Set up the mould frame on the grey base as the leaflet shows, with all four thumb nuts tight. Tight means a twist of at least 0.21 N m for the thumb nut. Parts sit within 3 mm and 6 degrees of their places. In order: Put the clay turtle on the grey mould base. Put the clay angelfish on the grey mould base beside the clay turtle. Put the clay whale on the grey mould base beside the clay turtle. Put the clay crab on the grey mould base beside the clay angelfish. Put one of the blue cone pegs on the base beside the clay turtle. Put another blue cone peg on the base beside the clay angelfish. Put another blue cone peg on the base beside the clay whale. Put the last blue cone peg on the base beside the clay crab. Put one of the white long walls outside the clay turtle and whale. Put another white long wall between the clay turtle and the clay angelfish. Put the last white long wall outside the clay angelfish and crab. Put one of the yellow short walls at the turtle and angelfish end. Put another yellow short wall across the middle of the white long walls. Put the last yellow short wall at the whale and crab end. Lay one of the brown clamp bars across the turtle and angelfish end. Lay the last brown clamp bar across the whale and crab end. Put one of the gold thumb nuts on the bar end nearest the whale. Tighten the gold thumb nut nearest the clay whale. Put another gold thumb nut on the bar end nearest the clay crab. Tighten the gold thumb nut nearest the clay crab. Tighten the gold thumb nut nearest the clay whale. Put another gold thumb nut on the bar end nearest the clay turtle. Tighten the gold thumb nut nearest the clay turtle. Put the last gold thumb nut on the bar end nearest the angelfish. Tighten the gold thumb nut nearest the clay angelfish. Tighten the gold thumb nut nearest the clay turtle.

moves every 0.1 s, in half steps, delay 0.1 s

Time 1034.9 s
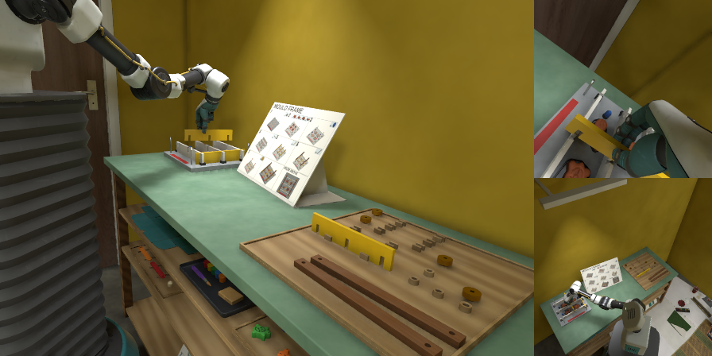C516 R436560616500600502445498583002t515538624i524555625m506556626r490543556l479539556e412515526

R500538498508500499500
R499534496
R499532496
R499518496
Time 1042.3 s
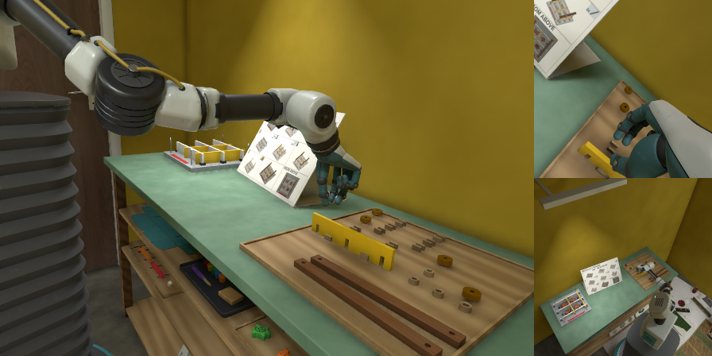C516 R541568433500600500577500564017t515531624i524563625m506563626r490540566l479539559e448513392

R509528480500508500500
hold
hold
hold
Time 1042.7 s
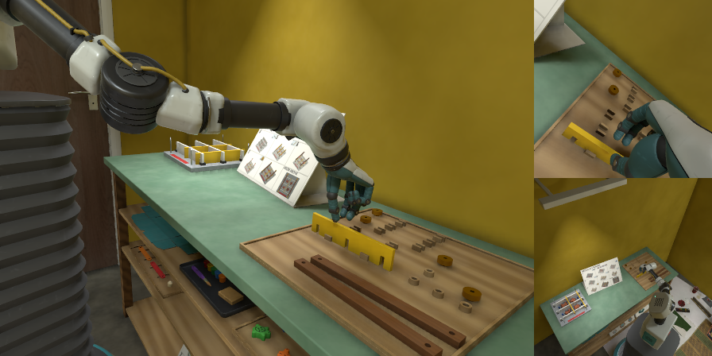C516 R543572429500600500580500560017t515531624i524563625m506563626r490540566l479539559e448513393

hold
hold
R499500504
hold
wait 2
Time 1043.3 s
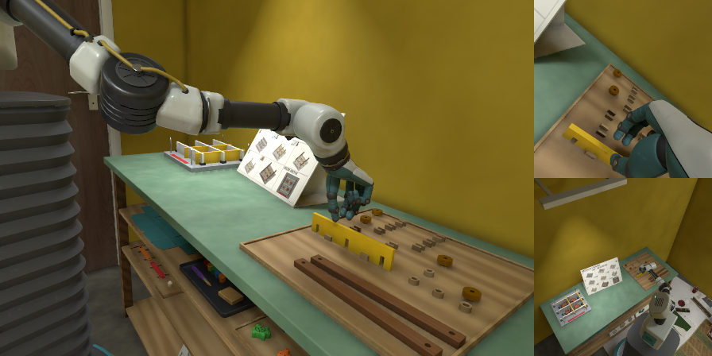C516 R543573430500600500580500560017t515531624i524563625m506563626r490540566l479539559e448513394

R497514494
R496528488
R496534490498502500500
R498526498
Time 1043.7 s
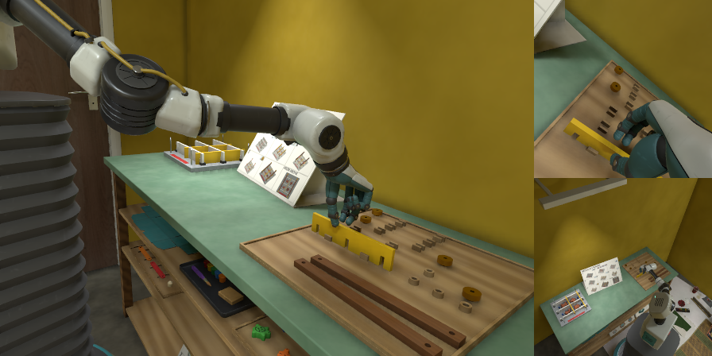C516 R543577428500600499581501559017t515531624i524563625m506563626r490540566l479539559e448514395

R498516502
hold
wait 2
Rt500505500i500495500m500494500
hold
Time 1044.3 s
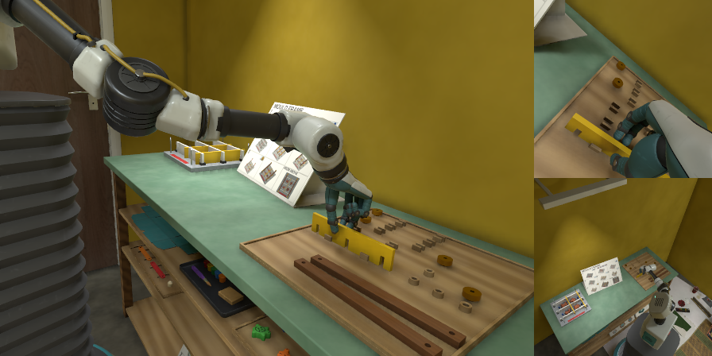C516 R543579428500600499581501559017t515531624i524563625m506563626r490540566l479539559e448515397

Rt500505500i500494500m500494500
Rt500505500i500494500m500494500
Rt500504500i500494500m500494500
Rt500502499i499498499m500498499
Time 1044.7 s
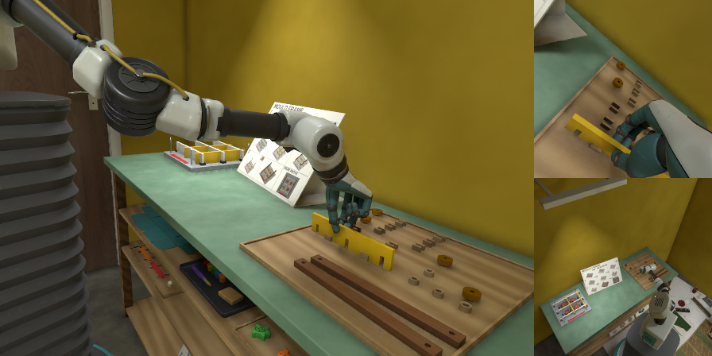C516 R543579428500600499581501559005t515535625i524556626m506556626r490540566l479539559e448515397

Rt501512496i498496498m500495497r500500499l500500499
Rt503522491i498492496m499492494r500500497l500500497
Rt503526489i498488495m499488493l501500497
Rr500500497
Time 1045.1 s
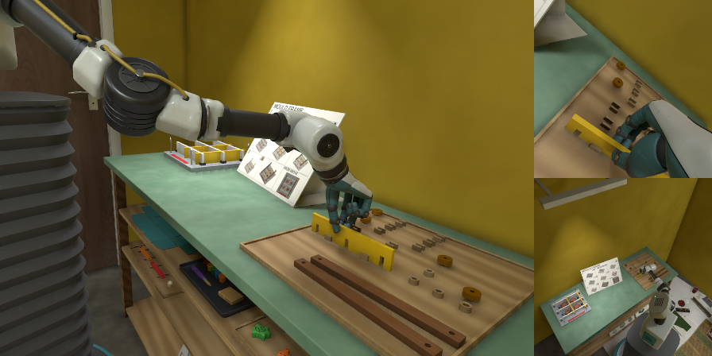C516 R543579428500600499581501559002t515537624i524555625m506555625r490540564l478539557e448515397

Rm499487494r500500497l501501498
Ri496488495l500500498
Rr500500497l500500498
Rl500500498
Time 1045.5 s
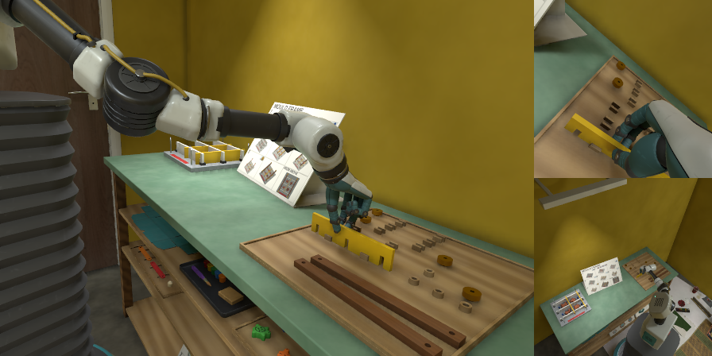C516 R543579428500600499581501559002t514538624i523555625m506555626r490540560l479540554e448515397

Rr500501497l500501498
R498496500
R498476500
R498450500m499487493r499501499l500501498
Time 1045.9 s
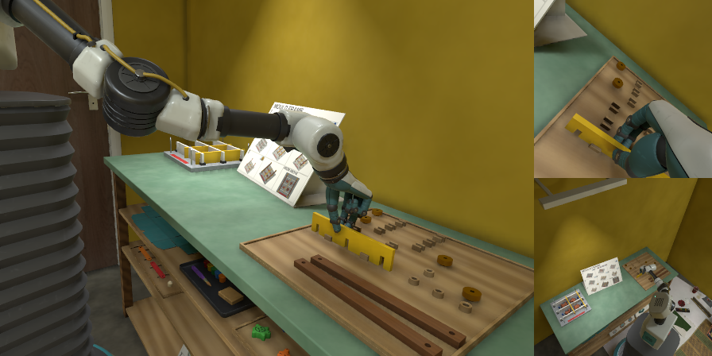C516 R543576428500600499581501559002t514538624i522555625m506555626r490541557l479541552e447514396

R498426500
R498410500
R495398505r500501499
R490390512502498500500
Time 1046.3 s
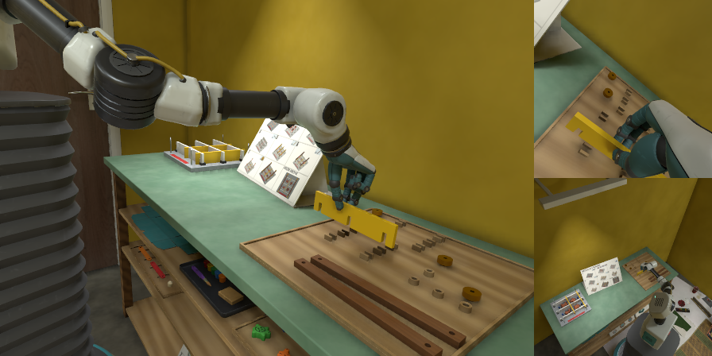C516 R543560428500600499581500559002t514538624i522555625m505555626r490542556l478542551e448508386

R475398530502494500500
R458412551500490500500
R439440575500486502500
R431464586500484502500
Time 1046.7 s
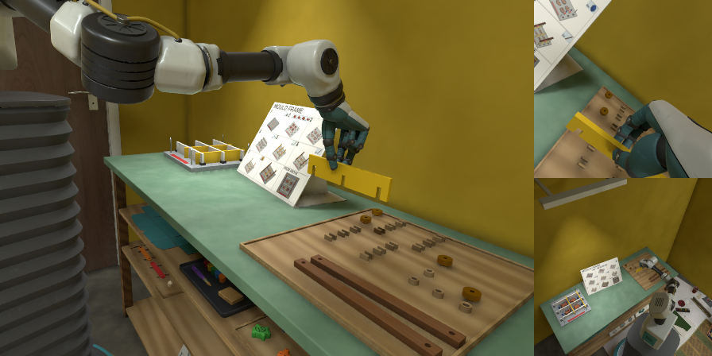C516 R536543437501600499577500564002t514538624i522555625m505555626r490543556l478542551e449500378

R426484593500482502500
R426494593500482500500
R424500593500484500500
R422502594500484500500
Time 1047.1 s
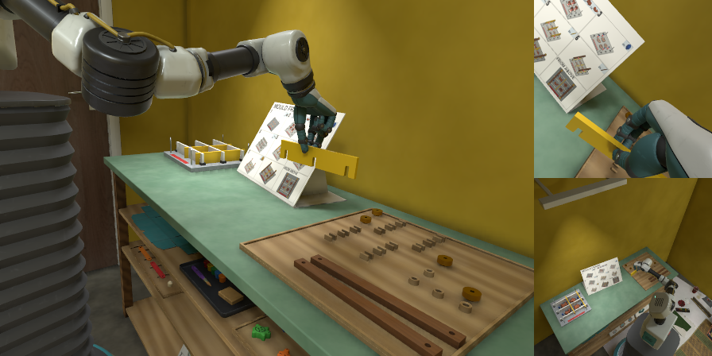C516 R521541456500600499569500572002t514538624i522555625m505555626r490543556l478542551e447508384

R424500595502482500500
R424500595500482500500
R424500593500482500500
R426500591500484500500
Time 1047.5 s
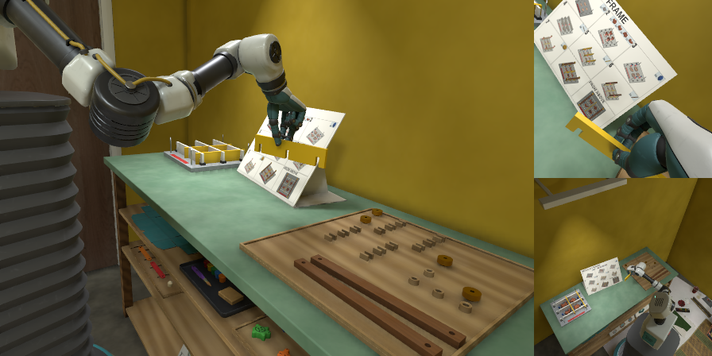C516 R506541474500600500560500580002t514538624i522555625m505555626r490543556l478542551e442523400

R439502575500486500500
R455500558500490500500t502524490
R475500530500494500500
R488500512
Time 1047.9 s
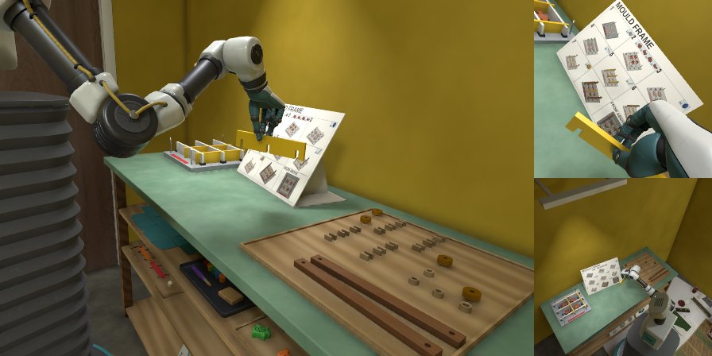C516 R497541486500600500554500584002t514538624i522555625m505555626r490543556l478542551e436530414

hold
hold
Rl501499504
hold
hold
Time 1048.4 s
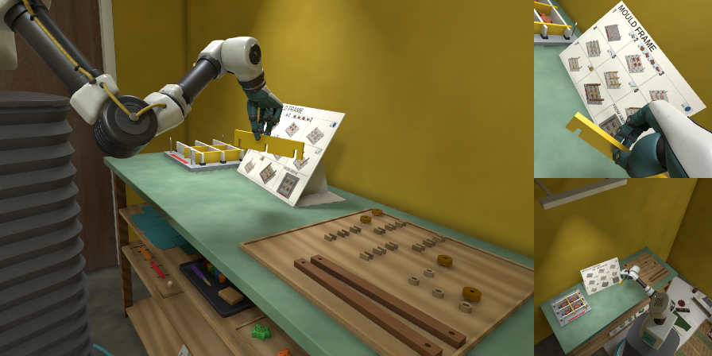C516 R496541486500600500554500584002t514538624i522555625m505555626r490543556l479541553e435530414

Rl501499502
hold
Rl502498501
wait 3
B501500502
B503502510
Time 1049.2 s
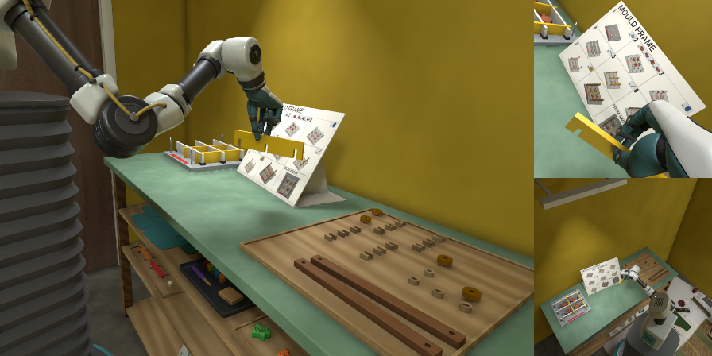C516 R496541486500600500554500584002t514538624i522555625m505555626r490543556l480538555e436530414

B506504522
B510506534
B513508545
R500502502 B516510555
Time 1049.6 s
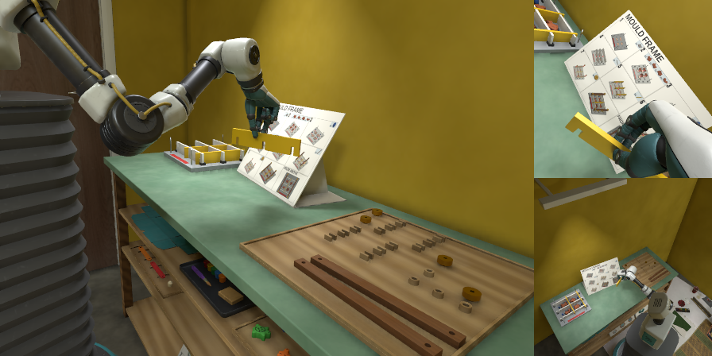C516 R492541504500600500546500589002t514538624i522555625m505555626r490543556l480538555e438530427

B518512564
B520513571
B522515577
B523515581
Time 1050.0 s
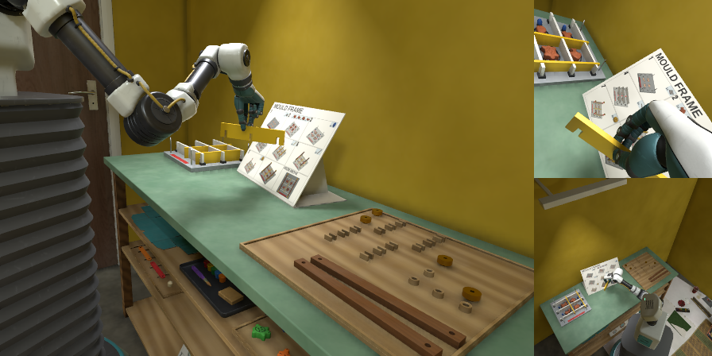C516 R479541537501600500530500595002t514538624i522555625m505555626r490543556l480538555e441529453

B523516583
B523516582
B523516581
B522515578
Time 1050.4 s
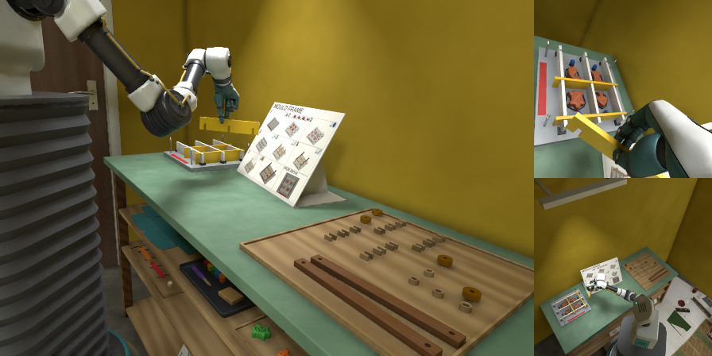C516 R454541576500600500507500600002t514538624i522555625m505555626r490543556l480538555e436529486

B520514573
B519513566
B517511557
B514508547
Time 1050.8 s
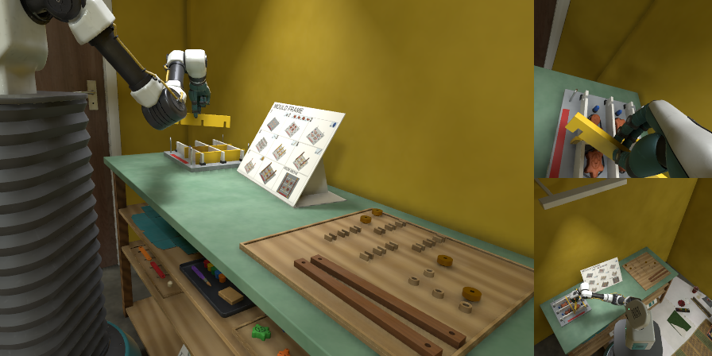C516 R425541605500600500487500599002t514538624i522555625m505555626r490543556l480538555e426529511

B510506536
B506504524
B503502512
hold
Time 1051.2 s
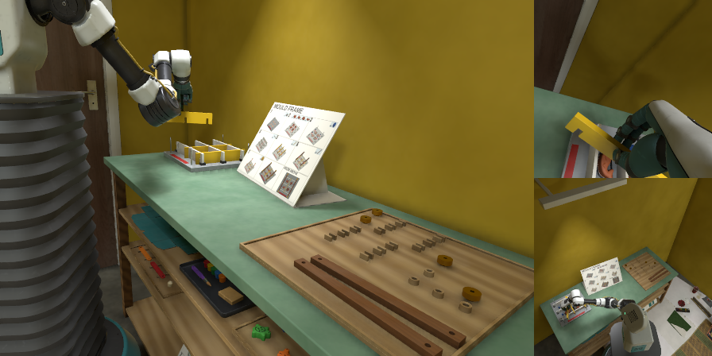C516 R409541616501600500477500597002t514538624i522555625m505555626r490543556l480538555e421529521

hold
hold
hold
R509500517500492500500
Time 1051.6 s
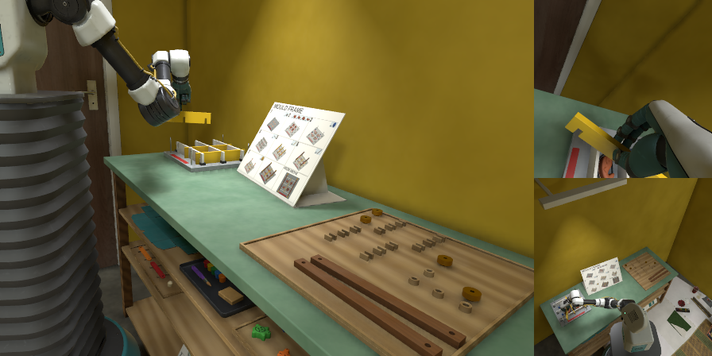C516 R409541616500600500477500597002t514538624i522555625m505555626r490543556l480538555e421529521

R520502535500484500500
R530504558500474500500
R536510569500470500500
R537518575500468500500
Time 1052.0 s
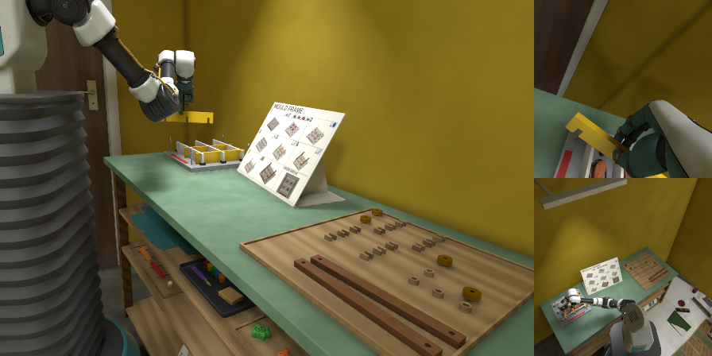C516 R414542627500600500463500593002t514538624i522555625m505555626r490543556l480538555e419523531

R534532571500468500500
R526554559502474502500
R521570543502480500500
R514570522
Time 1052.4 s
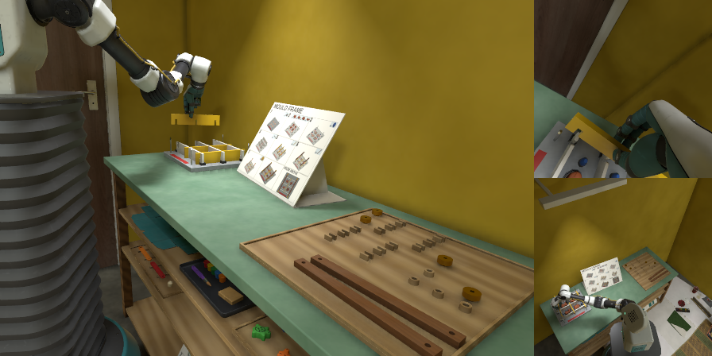C516 R419551639500600499446500584002t514538624i522555625m505555626r490543556l480538555e414514544

R508556509
R504534497502500500500
R502514498
hold
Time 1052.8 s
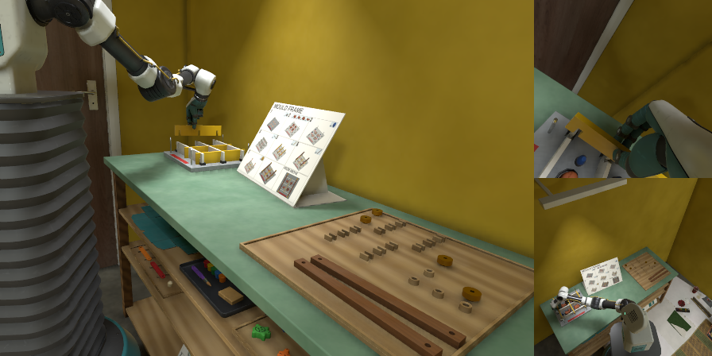C516 R420558641500600500445500583002t514538624i522555625m505555626r490543556l480538555e412513546

hold
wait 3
R505502495
hold
hold
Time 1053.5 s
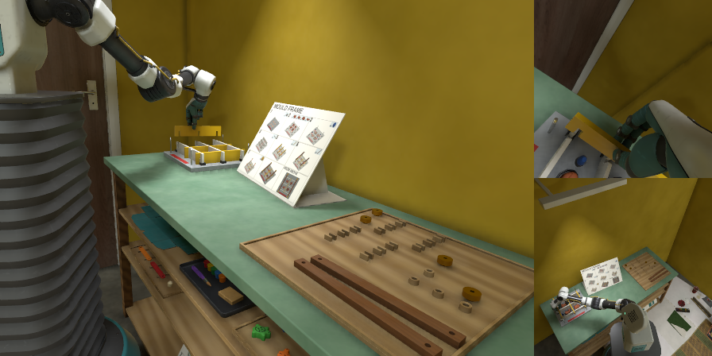C516 R420559640500600500445500584002t514538624i522555625m505555626r490543556l480538555e413514545

hold
R498516498504498497500
R494532499508494497500
R493542497508494497500
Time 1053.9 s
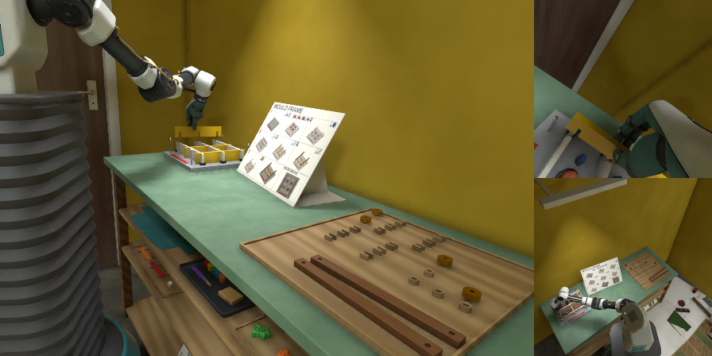C516 R420561641501600502444499583002t514538624i522555625m505555626r490543556l480538555e412515545

R498538498
R500534498
R502530498
R502518498
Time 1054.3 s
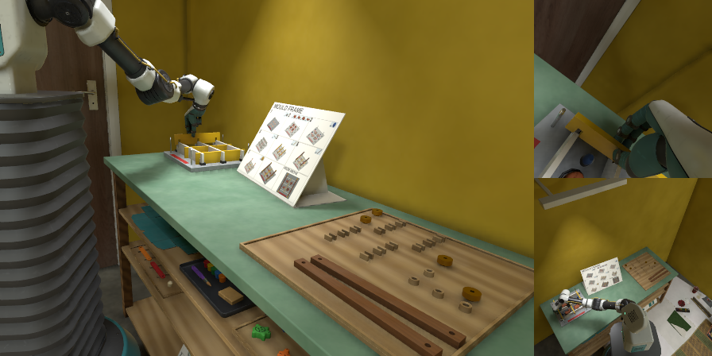C516 R419568641502600504442498582002t514538624i522555625m505555626r490543556l480538555e411516545

R502508498
hold
hold
R502500498502500502500
R502502498
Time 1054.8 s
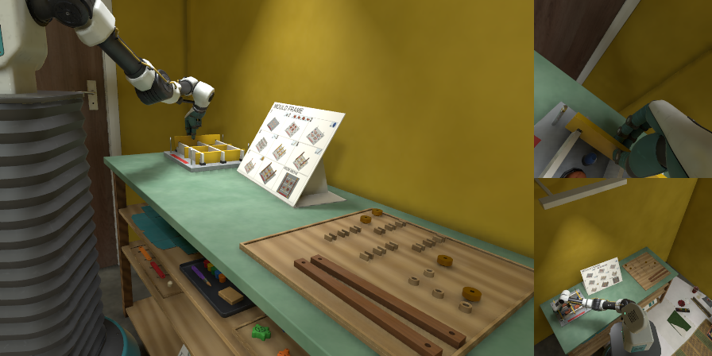C516 R419569641502600505442497582002t514538624i522555625m505555626r490543556l480538555e411516545

R504512497
R504522497
R502528498
R502526498
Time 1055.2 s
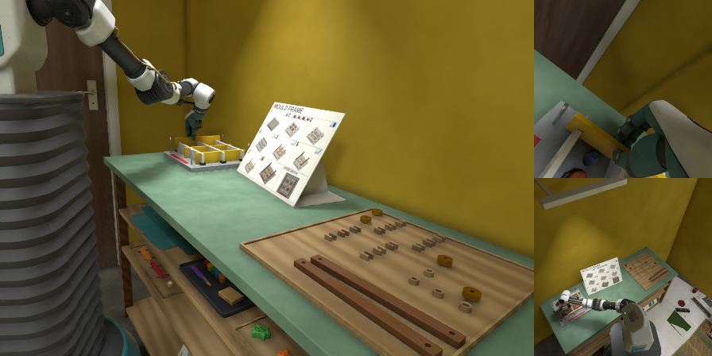C516 R419572641501600505443497582002t514538624i522555625m505555626r490543556l480538555e410516545

R502520498
R502514498
R502510498
hold
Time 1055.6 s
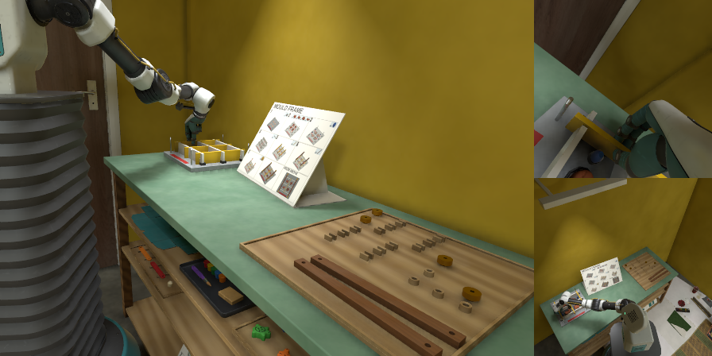C516 R419576641501600505442497582002t514538624i522555625m505555626r490543556l480538555e409515546

hold
Rt502518493i499491496m500490495l500499501
Rt500506498i500497499m500497498l500500501
Rt500499500i500501500m500501500l500501500
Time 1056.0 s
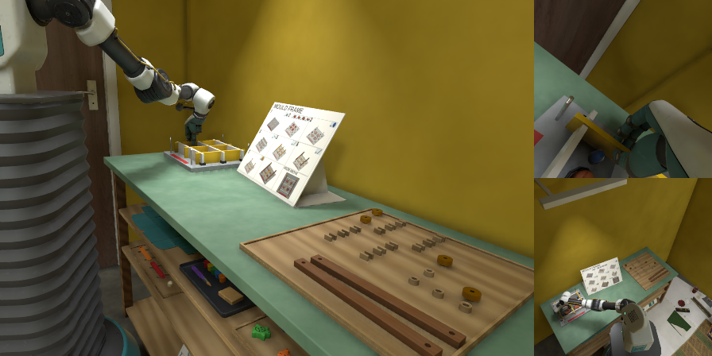C516 R419576641501600505443497582003t514537624i523556625m505555626r490543556l479538556e409515546

Rt500497500i500503500m500503500l500501499
Rt500496500i500505500m500505500
Rt501494500i500507500m500507500r500498504l500500502
Rt501496500i500505500m501505500r500499504l500500503
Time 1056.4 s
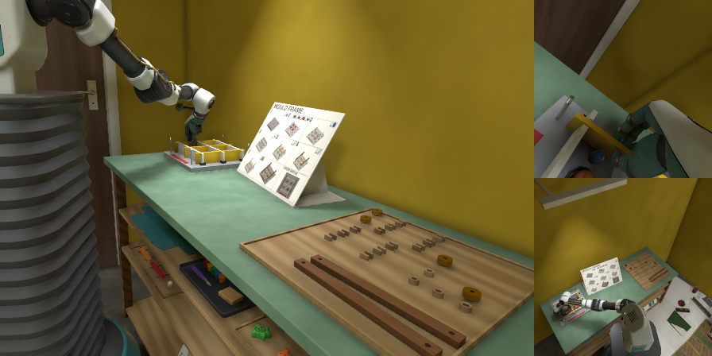C516 R419576641501600505443497582013t514532624i523561625m505561626r490542557l479539556e409515546

Rt501498500i501502500r500498507
R502496498
R502470498r500499505l500500501
R499446496r500500502l500500501
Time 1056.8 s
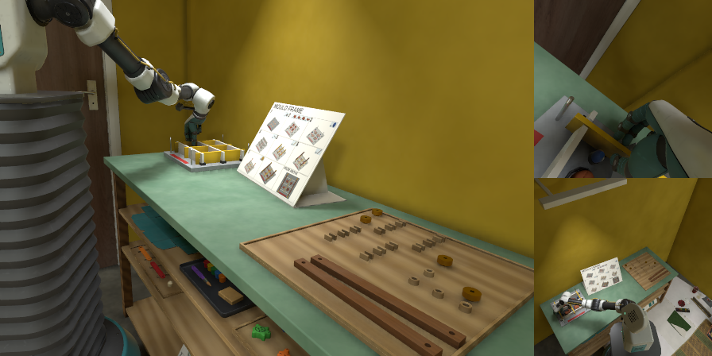C516 R419572641501600505443497582017t515530624i524563625m506563626r490540565l478539559e410516545

R487440480r500500502
R469452458500500502500
R456466440
R443478426
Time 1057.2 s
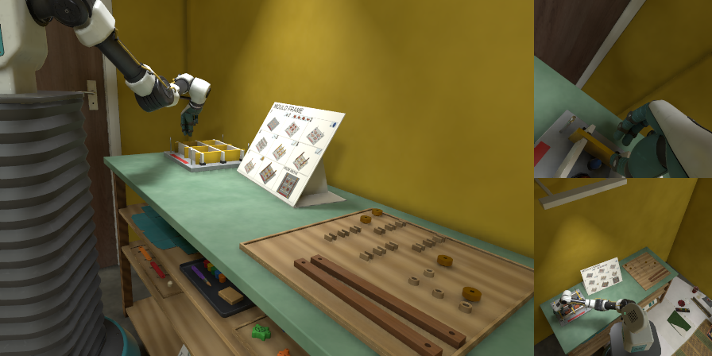C516 R413563634501600506443496582017t515530624i524563625m506563626r490540566l478539559e413524535

R436490417
R441498424
R459502446
R481504471
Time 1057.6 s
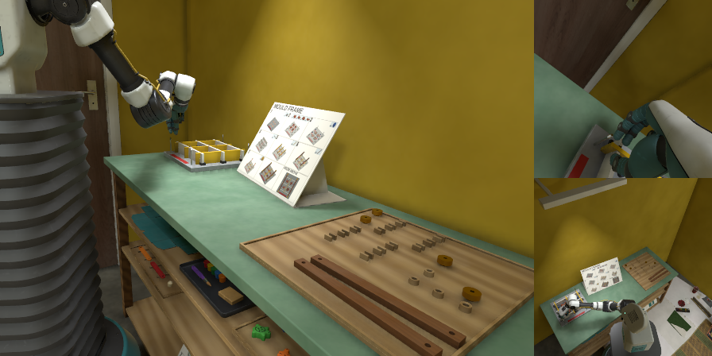C516 R402562620501600506443496582017t515530624i524563625m506563626r490540566l478539559e414533521

hold
hold
hold
hold
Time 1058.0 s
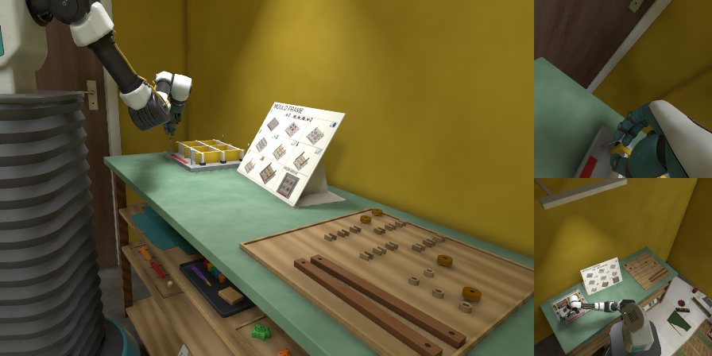C516 R401562619501600505443496582017t515530624i524563625m506563626r490540566l478539559e414533520

B500500499
B498498494
B494494484
B490491473
B486487462
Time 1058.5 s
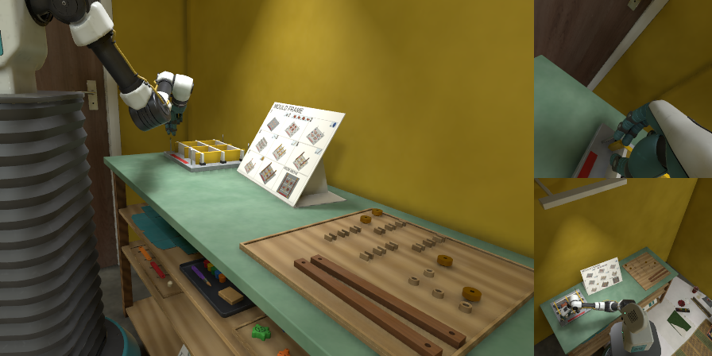C516 R407562616501600505445496583017t515530624i524563625m506563626r490540566l478539559e418533515

B482484453
B479482444
B476480436
R500500498 B474478430
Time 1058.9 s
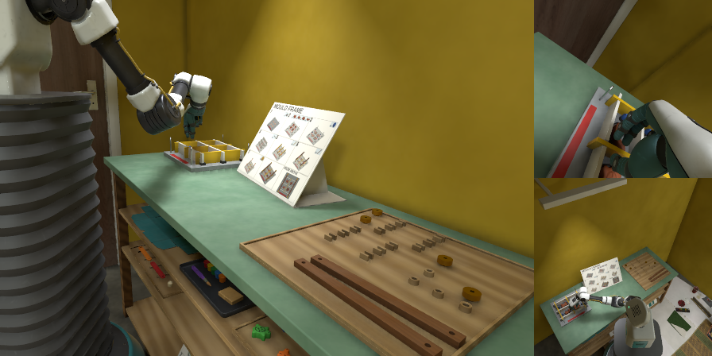C516 R438562594502600505460496591017t515530624i524563625m506563626r490540566l478539559e431533494

B471475424
B470474419
B469474416
B468474416
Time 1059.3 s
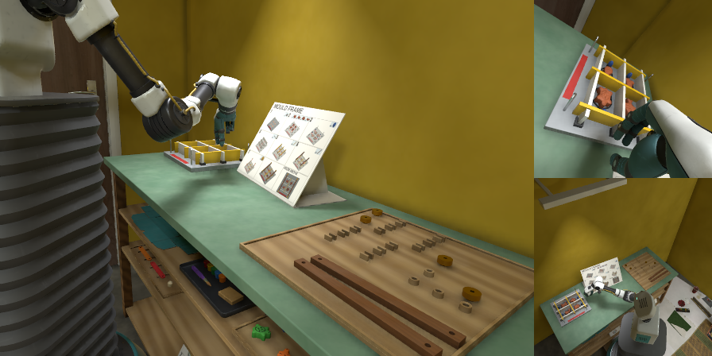C516 R469562563503600505478496598017t515530624i524563625m506563626r490540566l478539559e444533462

B467473416
B467472417
B469474420
B472477425
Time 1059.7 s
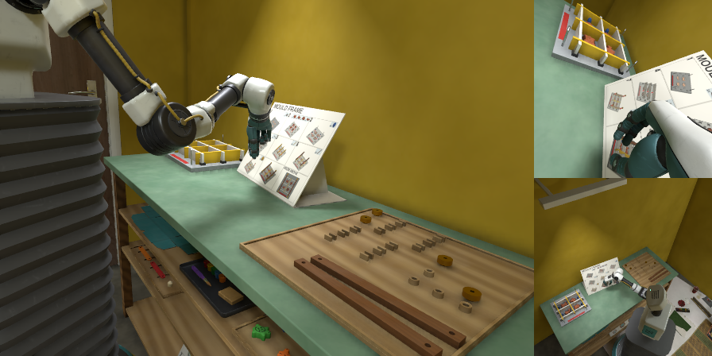C516 R498562515503600504502496600017t515530624i524563625m506563626r490540566l478539559e448533426

B474478430
B477480437
B480483445
B484485453
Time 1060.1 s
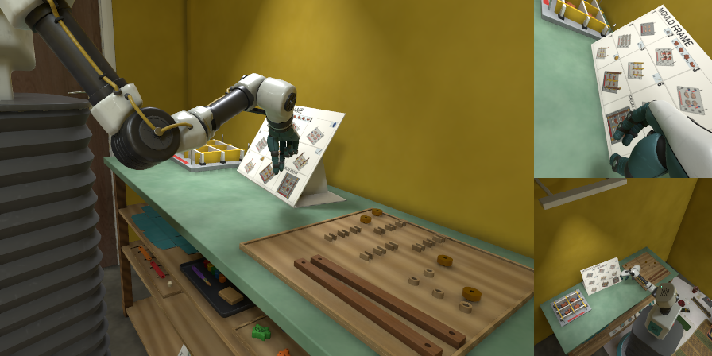C516 R512562474504600504522496598017t515530624i524563625m506563626r490540566l478539559e446533398

B487488463
B491491474
B494495485
hold
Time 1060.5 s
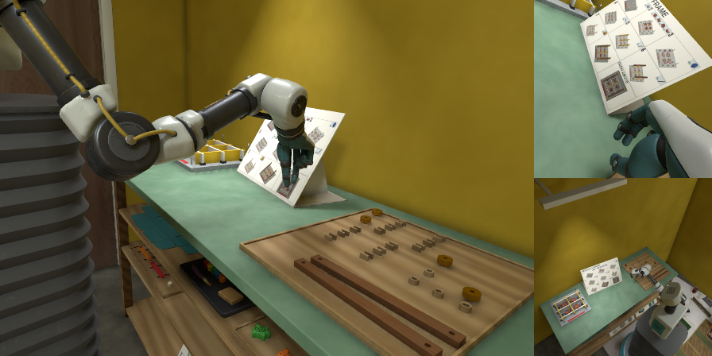C516 R516562454504600503531496595017t515530624i524563625m506563626r490540566l478539559e444534386

hold
hold
hold
hold
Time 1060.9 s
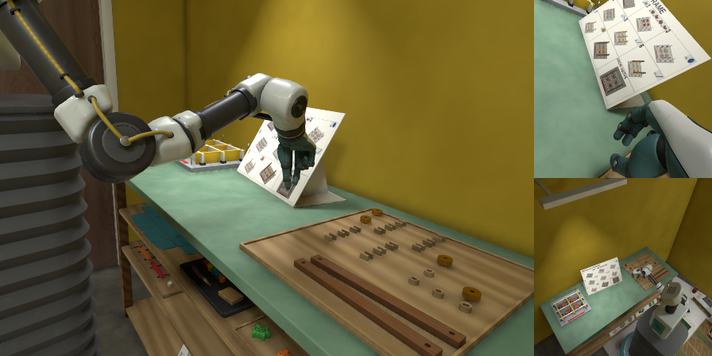C516 R516562452505600503531496595017t515530624i524563625m506563626r490540566l478539559e443534385

hold
R508500476500506500500t500496500i500504500m500504499
R520500450500512500500t500495500i500505500m500505499
R534500424498518500500
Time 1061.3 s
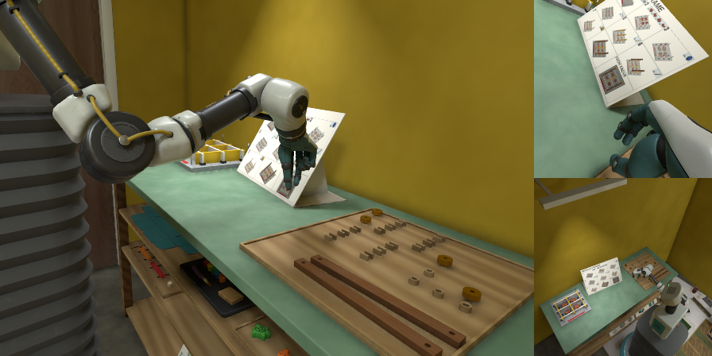C516 R519562446504600502536496593025t515527624i524567625m506567625r490540566l478539559e444533381

R540502410498520502500
R545500402500522502500i500501500
R544500400500524502500
R543500402500524502500
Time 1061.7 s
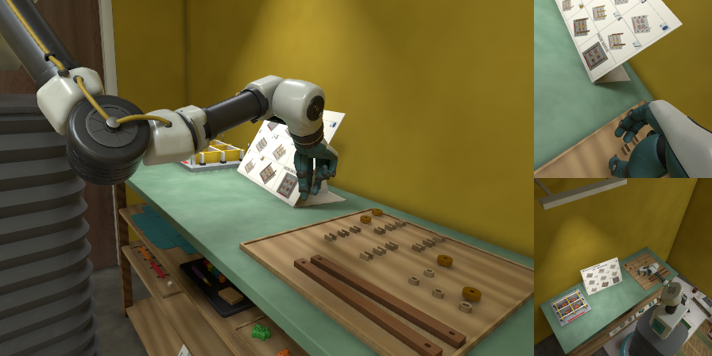C516 R528562427503600501550497586027t515526624i524568625m506568625r490540566l478539559e448525364

R545500402498524502500
R545500402498522502500
R545500402498522502500
R544502400500522500500
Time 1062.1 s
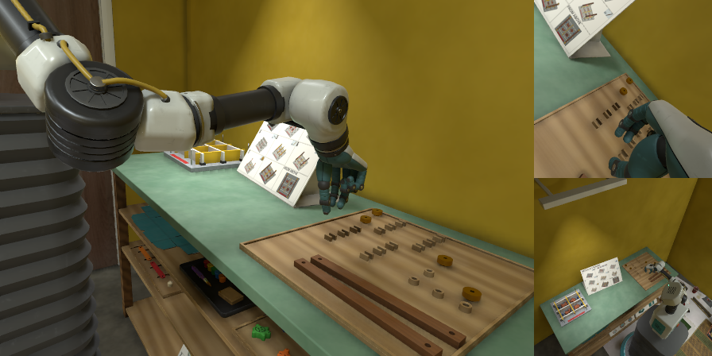C516 R537562410501600500562499579027t515526624i524568625m506568625r490540566l478539559e451515351

R543504402500524500500
R543516404500524502500
R540530408498522502500
R534554422498518500500
